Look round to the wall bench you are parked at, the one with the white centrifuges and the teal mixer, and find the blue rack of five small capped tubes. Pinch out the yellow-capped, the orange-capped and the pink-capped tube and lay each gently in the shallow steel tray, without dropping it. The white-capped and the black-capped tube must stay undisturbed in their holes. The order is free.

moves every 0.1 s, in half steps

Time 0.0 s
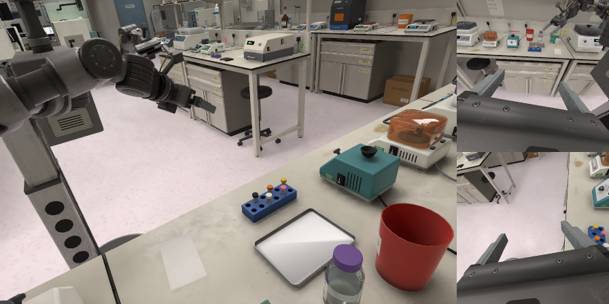C529 R469558434544559568581506441110e388525350 L416542558552533421415517451110e341559637

R500500500500500500460
R505504497500504500460
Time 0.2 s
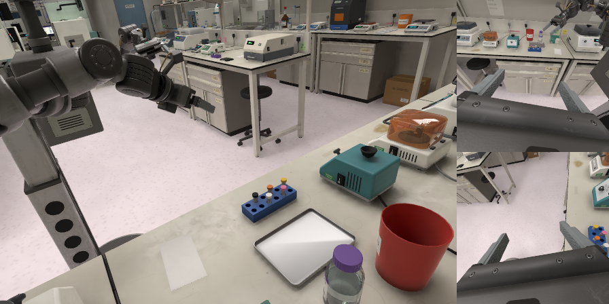C529 R469558434544559568581506441098e388525350 L416542558552533421415517451110e341559638

R513510490499508502460
R532526475496522505460
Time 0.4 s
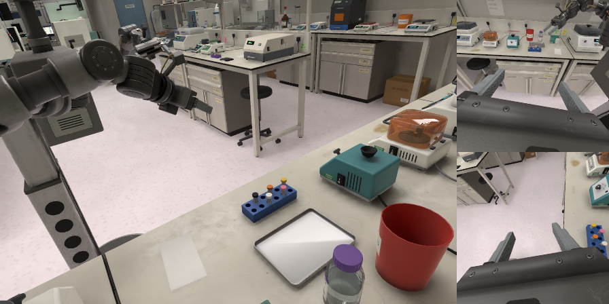C529 R471559433547559566578507438069e388525350 L416542558552533421415517451110e341559637

R556546458494538510460
R574562447492552512465
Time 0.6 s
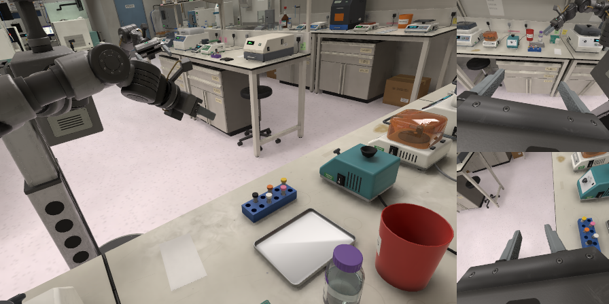C529 R477564428553563557568508427040e390525350 L416542558552533421415517451110e341559637

R582570441491558514500
R584576438488560514500
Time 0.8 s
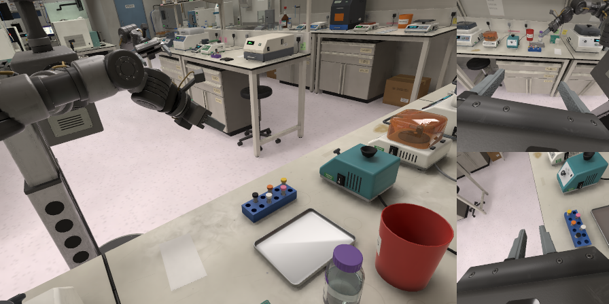C529 R486571422560567543552509415027e395524351 L416542558552533421415517451110e341559638

R583578439488560514500
R582584441488562514500
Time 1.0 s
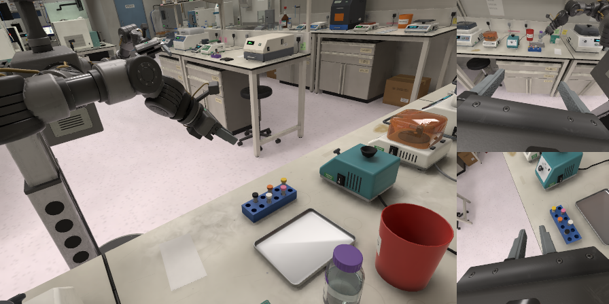C529 R494580416564572527532507406027e404524353 L416542558552533421415517451110e341559637

R579586444490562512500
R573588451490558512500
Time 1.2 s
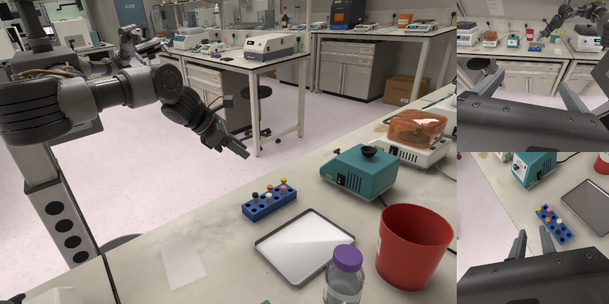C529 R502589410565575511512505401027e414526356 L416542558552533421415517451110e341559638

R566588456490556512500
R550574469491546511500
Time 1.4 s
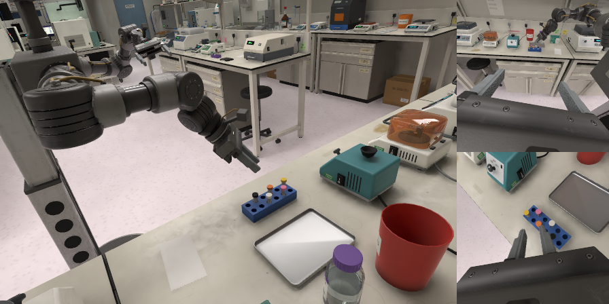C529 R509597406562578497493502400027e424531361 L417542558552533421415517451110e341559637

R531550482495530506500
R515524492496516502500
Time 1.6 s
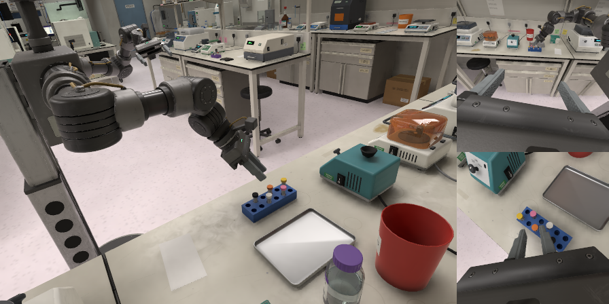C529 R511602405560579491485501401027e430535364 L417543558552534421415517451110e341559637

R503506497
hold
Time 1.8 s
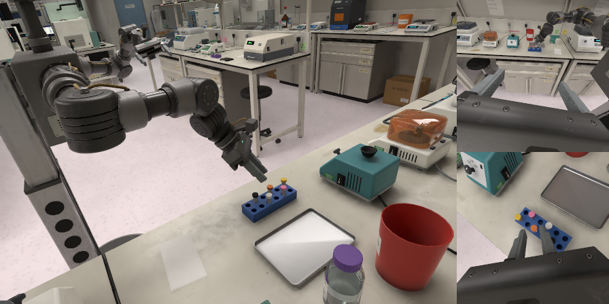C529 R511602405560579489483500401027e432536365 L416542558552533421415517451110e341559637

hold
hold
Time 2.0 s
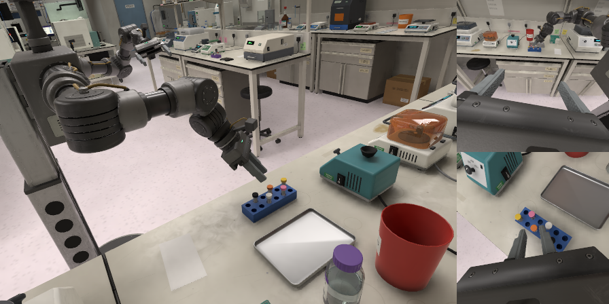C529 R511602405560579489483500401027e432536365 L416542558552533421415517451110e341559637

hold
R500502500
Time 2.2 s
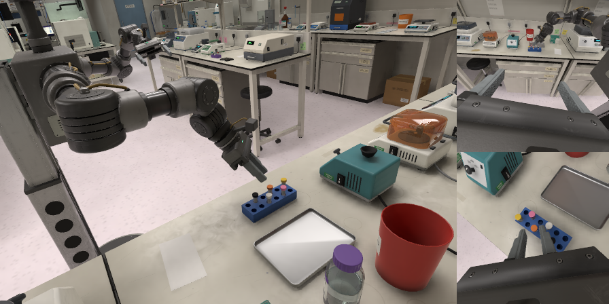C529 R512602405560579489483500401027e432536365 L417542558552533421415517451110e341559637

R501508498
R504516498
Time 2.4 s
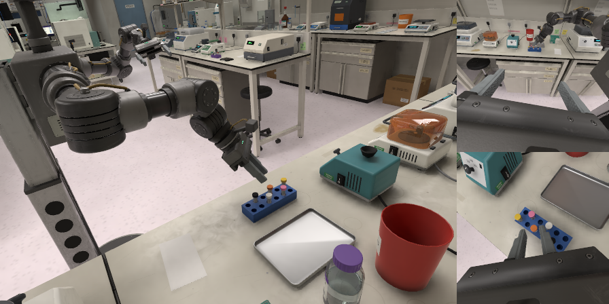C529 R512603405560579489483500401027e432536365 L416542558552533421415517451110e341559637

R510528498
R511536499
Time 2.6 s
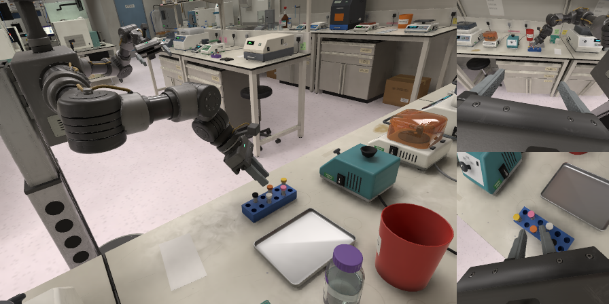C529 R513606404560579489483500401027e432537366 L416542558552533421415517451110e341559637

R511536499
R510532498
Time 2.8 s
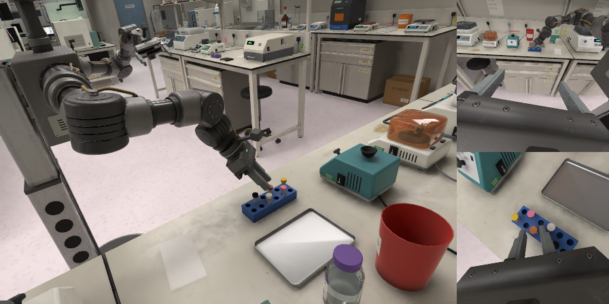C529 R514610404560579489483500401027e433538366 L417542558552533421415517451110e341559637

R507524498
R506514500
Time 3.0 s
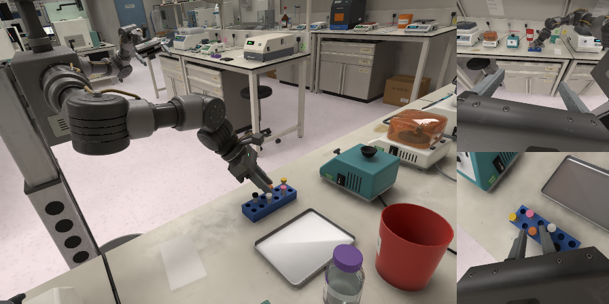C529 R515612404560579489483500401027e434538367 L416542558552533421415517451110e341559637

hold
R500502500
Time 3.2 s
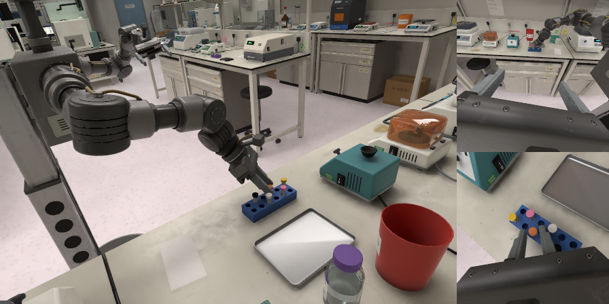C529 R515613404560579489483500401027e434539367 L417542558552533421415517451110e341559637

hold
R498500499502500501485
hold
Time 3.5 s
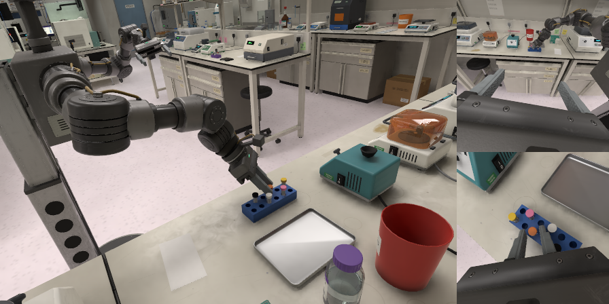C529 R515613404560579490483500401027e434539367 L416542558552533421415517451110e341559637

R500500500500500500500
hold
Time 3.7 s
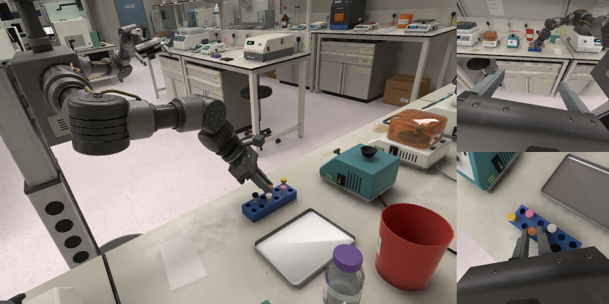C529 R515613404560579490483500401016e434538367 L416542558552533421415517451110e341559637

hold
hold
R500494500500500500495
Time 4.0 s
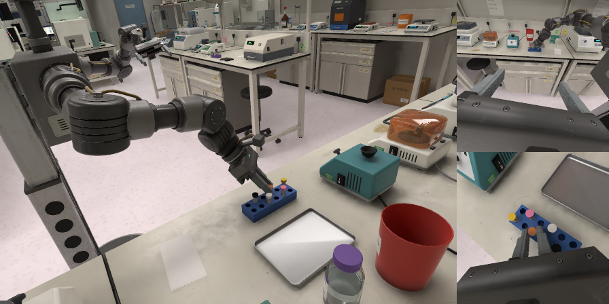C529 R515613404560579490483500401016e434539367 L416542558552533421415517451110e341559637

R500484500
R500466500
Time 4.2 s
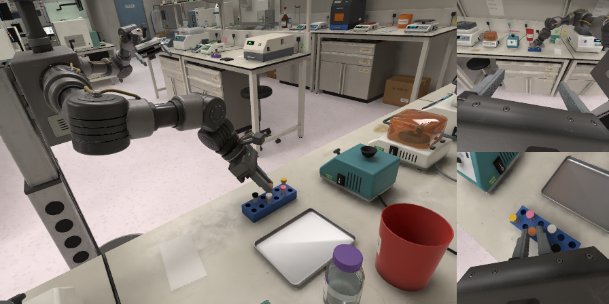C529 R515611404560579490483500401016e434538367 L417542558552533421415517451110e341559637

R499448502
R499440502
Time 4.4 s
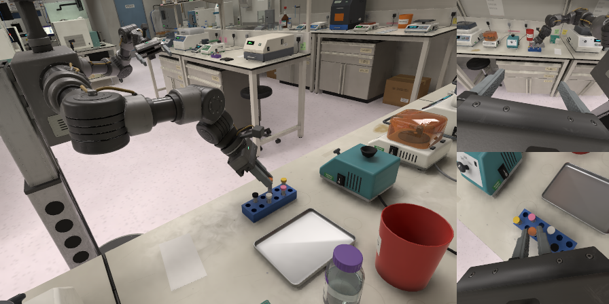C529 R515605404560579490483500401016e433537366 L417542558552533421415517451110e341559637

R500446500
R501464498
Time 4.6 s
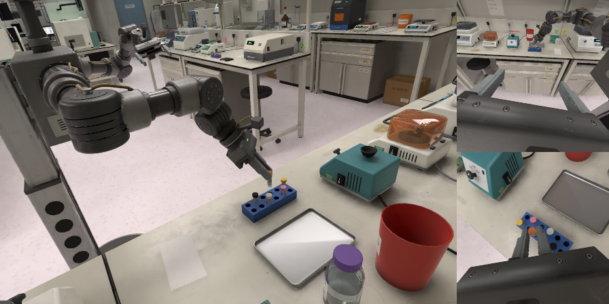C529 R515600404560579490483500401016e433537366 L416542558552533421415517451110e341559637

R501484498
hold
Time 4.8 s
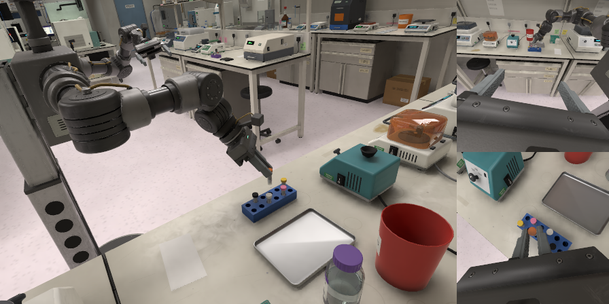C529 R515599404560579490483500401016e433536366 L416542558552533421415517451110e341559637

R500500500
hold
R498500499500502500500
R501498496507508501500
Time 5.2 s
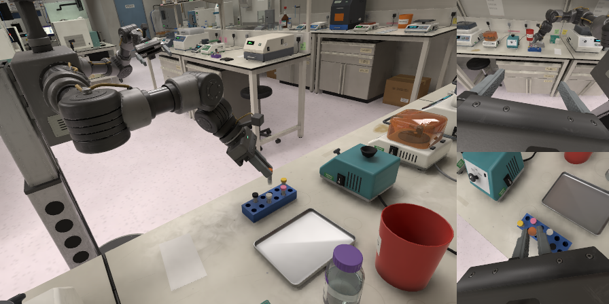C529 R515599404560579489483500402016e433537366 L416542558552533421415517451110e341559637

R506498490517518501500
R515496476537540503500
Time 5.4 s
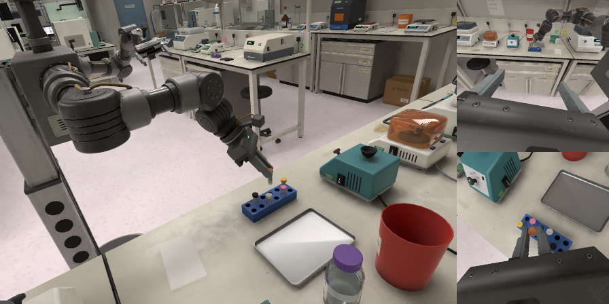C529 R516599403559580490477505403016e433536366 L416542558552533421415517451110e341559637

R520494464556562502500
R525494455568578503500
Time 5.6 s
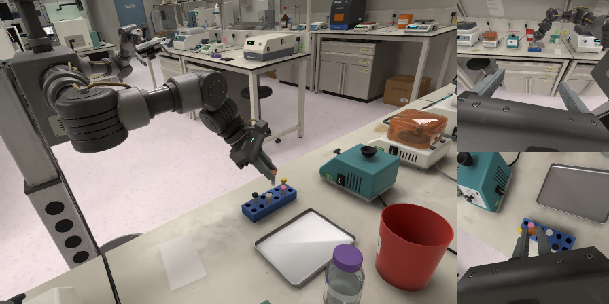C529 R518598400556582493457522412016e432536365 L416542558552533421415517451110e341559637

R527498452574584502500
R529504451576586504500
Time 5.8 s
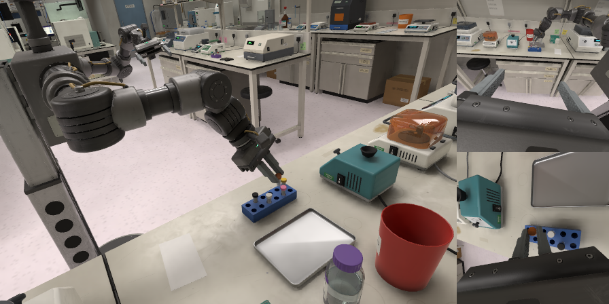C529 R520598395554584499434541437016e431535365 L416542558552533421415517451110e341559637

R528506448576584504500
R528512448576584504500e489502491
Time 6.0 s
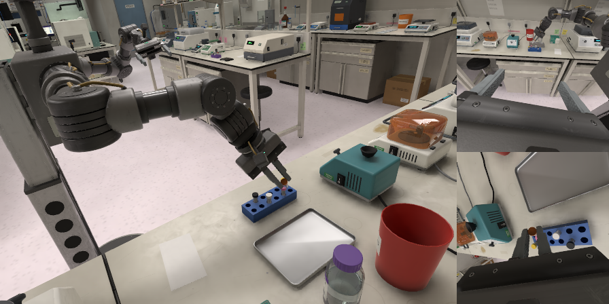C529 R523599390553585505420552471016e430534364 L416542558552533421415517451110e341559637

R529516451577586502500e491506492
R527522455577586502500
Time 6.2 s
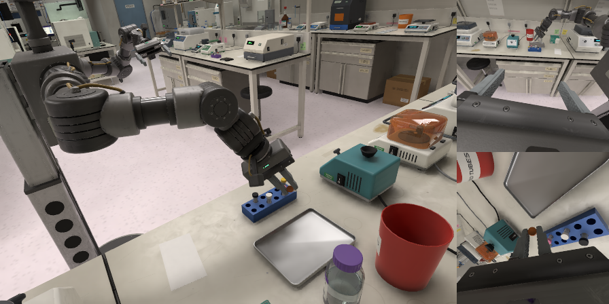C529 R526601385555583512416554511016e429535363 L416542558552533421415517451110e341559638

R525526455576586504500
R522534458576584504500
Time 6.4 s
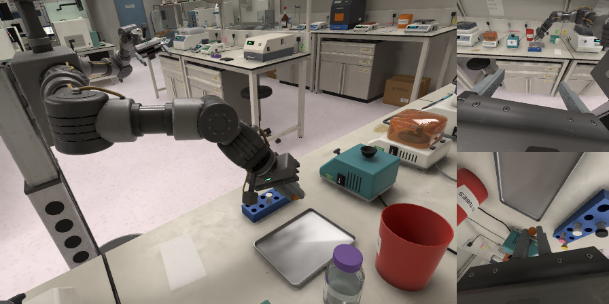C529 R529603380558580517425544549016e428535363 L416542558552533421415517451110e341559637

R519538461573582504500
R516548466570578504500
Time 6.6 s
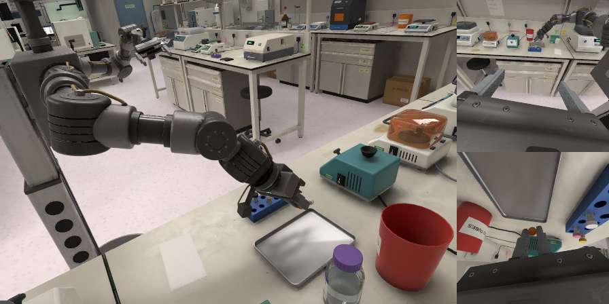C529 R531607376562576519443527577016e428536363 L416542558552533421415517451110e341559637

R513554472561568502500
R508556481538544501500
